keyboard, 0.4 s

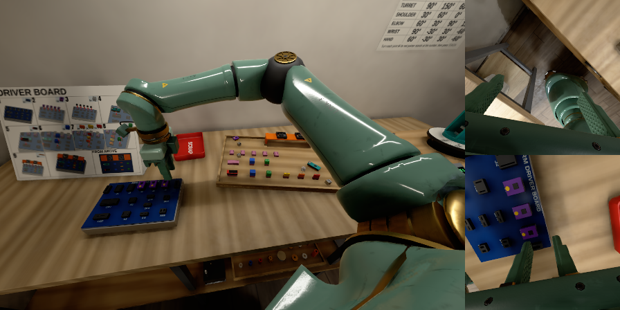R -188 333 322, 0 100 1, -8 -1 100, 30. L -491 177 -37, 0 100 0, 79 0 61, 110. Base. Head -38 40. Camera 414, 0 64 77, 100 0 0

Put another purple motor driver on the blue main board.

R> d105 r1 w31 e1 z4
